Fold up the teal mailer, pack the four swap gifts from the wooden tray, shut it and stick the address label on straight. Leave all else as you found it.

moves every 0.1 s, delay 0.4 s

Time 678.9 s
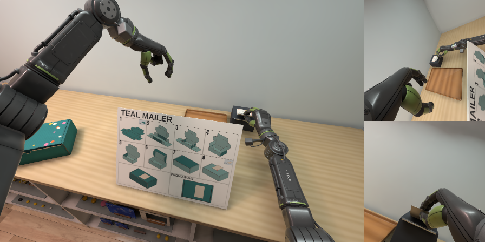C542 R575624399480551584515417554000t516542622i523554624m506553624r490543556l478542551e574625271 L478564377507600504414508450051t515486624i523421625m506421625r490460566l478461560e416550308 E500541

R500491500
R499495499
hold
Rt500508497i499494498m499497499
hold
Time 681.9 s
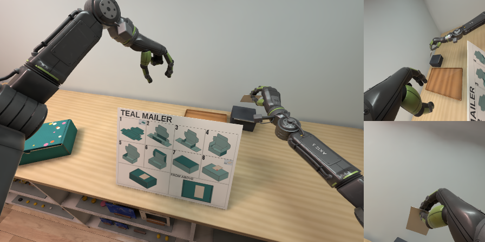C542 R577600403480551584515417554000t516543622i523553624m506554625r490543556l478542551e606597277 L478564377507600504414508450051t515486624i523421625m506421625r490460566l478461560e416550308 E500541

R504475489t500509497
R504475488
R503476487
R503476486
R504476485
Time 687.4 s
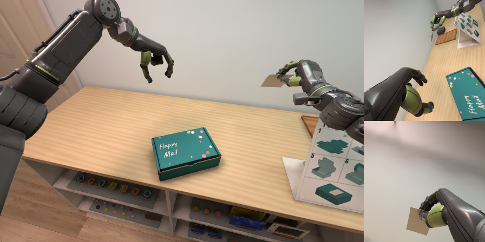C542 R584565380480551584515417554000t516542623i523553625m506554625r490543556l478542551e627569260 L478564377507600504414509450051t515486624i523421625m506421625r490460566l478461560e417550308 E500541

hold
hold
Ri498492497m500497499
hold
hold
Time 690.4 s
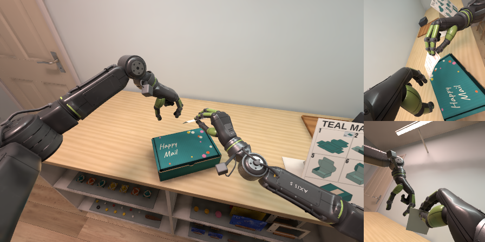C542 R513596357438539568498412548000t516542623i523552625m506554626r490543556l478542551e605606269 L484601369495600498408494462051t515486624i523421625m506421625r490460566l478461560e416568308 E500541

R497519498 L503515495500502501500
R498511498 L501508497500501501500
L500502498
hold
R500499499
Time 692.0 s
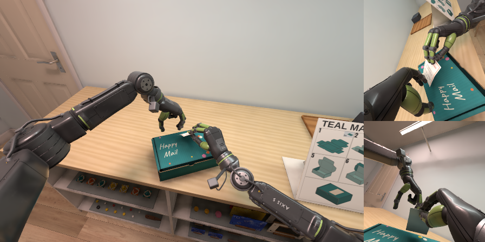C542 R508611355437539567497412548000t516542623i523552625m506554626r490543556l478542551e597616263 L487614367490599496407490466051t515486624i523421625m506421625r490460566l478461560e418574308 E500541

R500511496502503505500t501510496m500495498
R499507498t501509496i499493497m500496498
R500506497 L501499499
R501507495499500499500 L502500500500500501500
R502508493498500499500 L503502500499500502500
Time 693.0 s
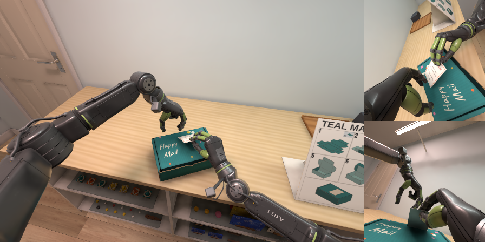C542 R509619353438534570504412547000t516542623i523551624m507554625r490543556l478542551e595619260 L488615367488599495407487466051t515486624i523421625m506421625r490460566l478461560e419574308 E500541

R501507498496500499500 L511510500499500502500
R500506498496500498500 L511510500500500502500
R499503498 L507506499
R499500498499500500500
hold
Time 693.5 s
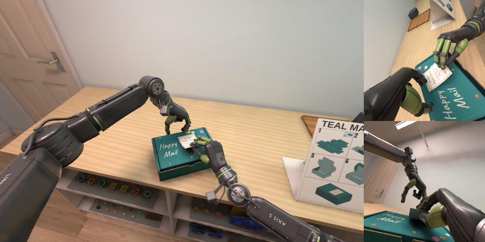C542 R510624351439540568502415552000t516542623i523551624m507554625r490543556l478542551e596620257 L492620368485599494407484466051t515486624i523421625m506421625r490460566l478461560e425575310 E500541

hold
hold
hold
R499499500 L500501499
R499499501 L500502499
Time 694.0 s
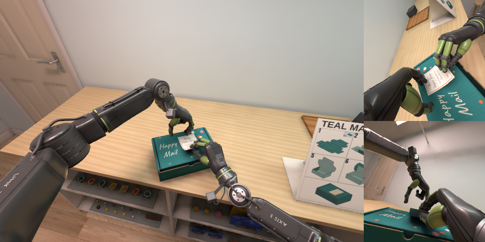C542 R509626350439543566502417555000t516542623i523551624m507554625r490543556l478542551e596620256 L495623368484599494407483466051t515486624i523421625m506421625r490460566l478461560e428575310 E500541

R499499502 L500503498
R499499502 L500503498
L499504499
L499505499
L500505498
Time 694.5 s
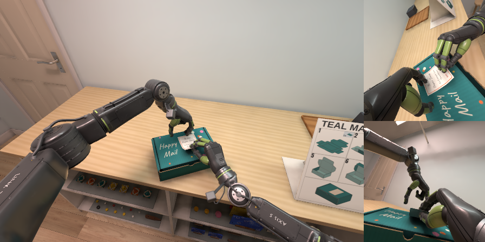C542 R509626351439543566502417555000t516542623i523551624m507554625r490543556l478542551e596620257 L495623368484599494407483466051t515486624i523421625m506421625r490460566l478461560e428576310 E500541

L500505499
L500504499
R499499499t502510497i498494497 L500503498
L500502498
L499501499
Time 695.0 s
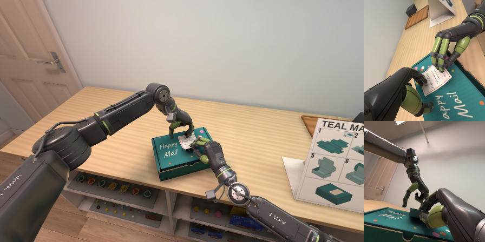C542 R509626351439543567502417555000t516542623i523551624m507554625r490543556l478542551e596620257 L495626367484599494407483466051t515486624i523421625m506421625r490460566l478461560e428577310 E500541

L499500499
hold
hold
R499496501t502507498i499495498
R499494502t501502499i500498499m500499499
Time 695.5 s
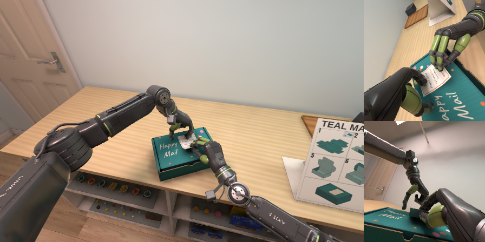C542 R509626351439543567502417555000t516542623i523552624m507554625r490543556l478542551e596620257 L495628368484599494407483466051t515486624i523421625m506421625r490460566l478461560e429578310 E500541

R500494502t500499500i500501500m500501500
R500495502
R500496501t500497500i500503500m500503500
R500496499t500499500i500501500m500501500
R500497494t500491500i500508500m500509500r500499501l500499501
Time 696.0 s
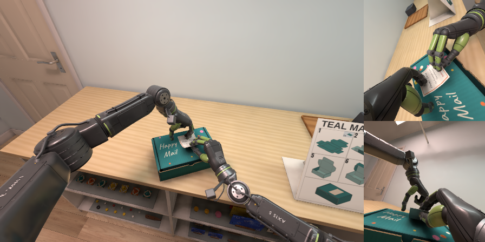C542 R509625352439543567502417555000t516542623i523553624m507554625r490543556l478542551e595620258 L495629368484599494407483466051t515486624i523421625m506421625r490460566l478461560e429579310 E500541

R500498489t500491501i500506501m500507500r500499502
R502499483t499485501i500509501m500509500r500498506l501498505
R504499480t499488501i501506501r500499505l500500504
R506498482t499489500i501505500r500499503l500499503
R507498486r500500502l500500502
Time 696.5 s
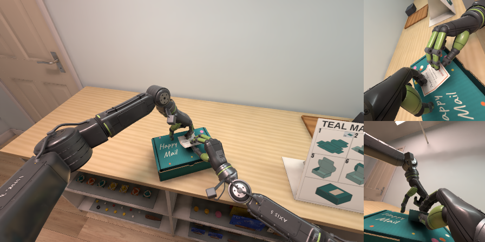C542 R509623351439543567502417555008t516536623i523558625m507560625r490543556l478541551e596620258 L495629367484599494407483466050t515486624i523421625m506421625r490460566l478461560e429579309 E500541

R504499491i500502500r500500502
Rt501500500r500500502l501500502
Rt501501500r500500502
Rt501503500r500500502l500500502
R500499499t501503500
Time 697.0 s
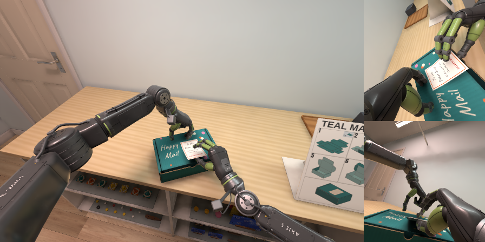C542 R512623344439543567502417555031t514520624i524566625m507567626r490541562l478540556e600618251 L495629368484599494407483466051t515486624i523421625m506421625r490460566l478461560e429579310 E500541

Rt501504500r500499501
Rr500499501l501499501
Rt500503500
hold
Rt499502500
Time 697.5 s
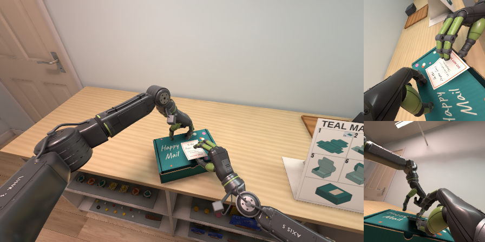C542 R513623343439543567502417555030t515522624i524567626m507567626r490541565l478540559e601618251 L495629368484599494407483466051t515486624i523421625m506421625r490460566l478461560e429579310 E500541

hold
hold
hold
hold
L499495499
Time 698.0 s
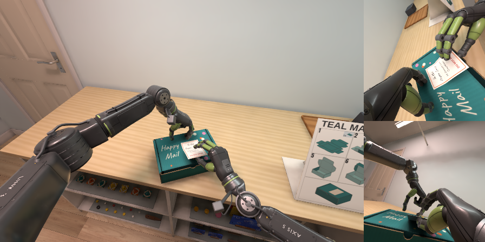C542 R513623343439543567502417555026t516526624i524567626m507567626r490540566l479539560e601618251 L495629368484599494407483466051t515486624i523421625m506421625r490460566l478461560e429579310 E500541

Rt498500500 L499492499
L499490499
R499499499 L499491499e500492502
R499499500 L499494499
R499499501 L499497499
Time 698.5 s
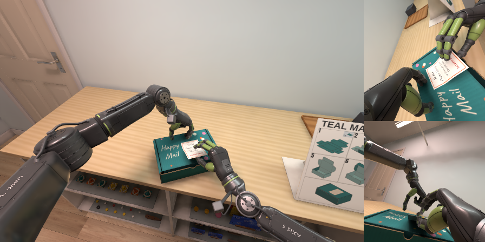C542 R513623343439543567502417555026t516526624i524567626m507567626r490540566l479539560e601618251 L495628368484599494407483466051t515486624i523421625m506421625r490460566l478461560e429578310 E500541

R498499502
R498499503
R498499504
R497498505
R498498503
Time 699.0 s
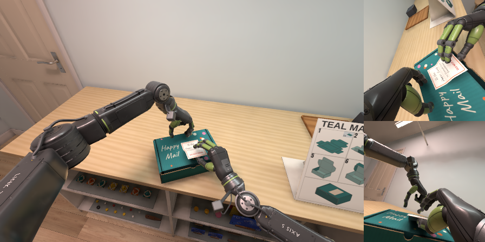C542 R512623344439543567502417555026t515526624i524567626m507567626r490540566l479539560e601618251 L495625368484599494407483466051t515486624i523421625m506421625r490460566l478461560e428576310 E500541

hold
hold
Rt501499501
hold
R500498499t501499500 L495499494
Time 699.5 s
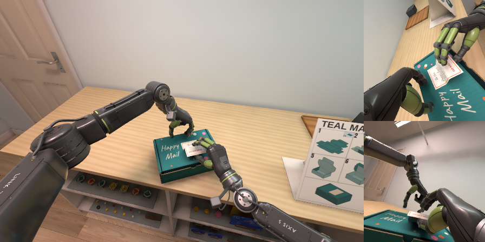C542 R512623346439543567502417555026t514526624i524567626m507567626r490540566l479539560e599619253 L495625368484599494407483466051t515486624i523421625m506421625r490460566l478461560e428576310 E500541

R500496499 L487499485500501501500
R500495499500501500500 L482499479
R500494498 L482499479499500501500
R500494498t500501500 L485499481499500501500
R501494499500501500500t500501500 L489499484
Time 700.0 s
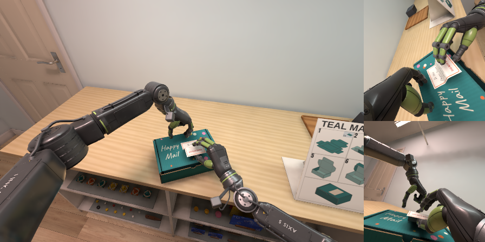C542 R512623346439543566502417555027t515525625i524567626m507567626r490540566l479539560e599619253 L494625366484598494407483466051t515486624i523421625m506421625r490460566l478461560e427576310 E500541

R501495499t500504499i500498499m499498499 L491499487499501501500
R501498498t500510498i500495499m499495498r500500498l500500498 L493499491
R500500497t500514496i499493498m499493497r500500497l500500497 L496500494
R500502496t501517495i499492498m500492497r500500497 L498502495500500501500
R500502496t500509497i499496499m500496499r500500497l501500497 L499503497
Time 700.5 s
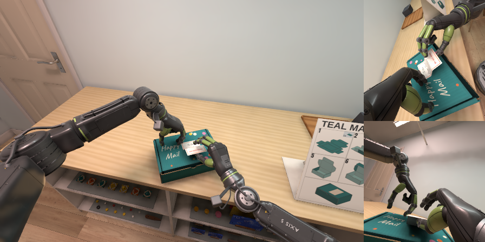C542 R512620346440543567503417555027t516525625i524567626m507567625r490540566l479539560e600618253 L486625356482598494407481467051t515486624i523421625m506421625r490460566l478461560e415578306 E500541

R500502496t501507498i500497500m500498500r500500497 L499504498
R499502496t499500500i500501500m500501501r500500497l501501498 L499505498
R498504497t500502499i500499500m500499500r500500497l500500498 L499504498
R498503498t500502499i500499499l500500498 L500503499
R499501498t501504499i500495499m500495499r500501497l500500498 L500502499
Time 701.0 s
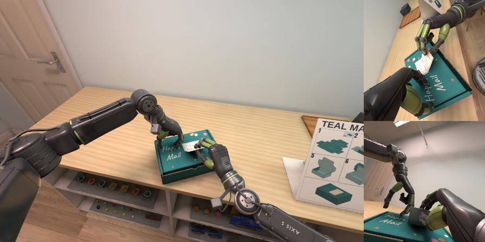C542 R512622344440543568503417555001t516542620i523558623m506558622r490540562l479539556e600619252 L484626354480598493408479468051t515486624i523421625m506421625r490460566l478461560e412578305 E500541

L500501499
Rt501505499l500501499 L499500499
Rt501507498i499495499m500496499r499501499l500501499
Rt501508498m500496499
Rt501508497i499495499m500495499r499501499l500501499 Li501500501
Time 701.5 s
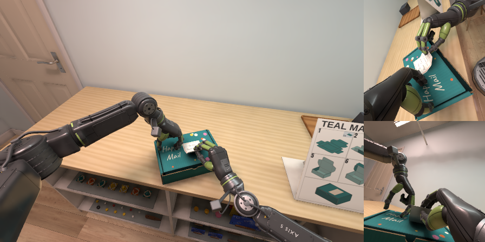C542 R512623344440543568503417555000t516544620i523557623m506557623r491540558l479539553e600619251 L484629354480598493408479468050t515486624i523421625m506421625r490460566l478461560e412579304 E500541

R499498501t501509496i499494498r500501499
R499495503m499494498r500502499l500501499 L499501499
R499492504t501510496i499494498e502497508
R499491504
R499492504i499494498
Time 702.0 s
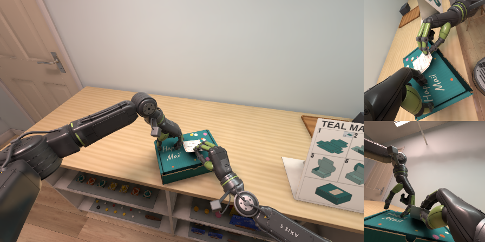C542 R512623344440543567503417555000t516545621i523556624m506555624r490542557l478541551e600619251 L484629354481598494408480468051t515486624i524421625m506421625r490460566l478461560e412580304 E500541

R499492504501499499500i499493498 Li500499500
R499491504501499500500
R500491505501500500500t501511496
R499491504502500501500m500494498
R498491504503500501500 Li500499500
